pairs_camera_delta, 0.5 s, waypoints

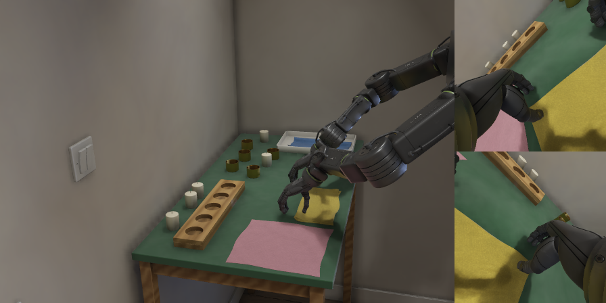R 260 113 1747, 4 94 35, -95 -7 32, 43, tips 13 12 104, 18 67 105, 3 67 105, -10 67 102, -24 69 92. L 211 178 1575, 4 94 35, 95 7 -31, 43, tips 13 -11 104, 18 -67 105, 4 -67 105, -11 -68 102, -23 -69 92. Base. Camera 749, -5 -94 -35

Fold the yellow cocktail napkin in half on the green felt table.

R: position x=-1 y=+10 z=+5 grip=+1 thumb thumb_x=+0 thumb_y=+1 thumb_z=+0 middle middle_x=+0 middle_y=+0 middle_z=+0 ring ring_x=+0 ring_y=+0 ring_z=+0 little little_x=+0 little_y=-1 little_z=+0 | L: position x=+0 y=+9 z=+4 rotation rx=+0.0 ry=+0.1 rz=-0.1 grip=+1 thumb thumb_x=+0 thumb_y=+1 thumb_z=+0 index index_x=+0 index_y=+0 index_z=+0 middle middle_x=+0 middle_y=-1 middle_z=+0 little little_x=+0 little_y=+0 little_z=+0 | base forward=+0 left=+0 turn_left=+0.0
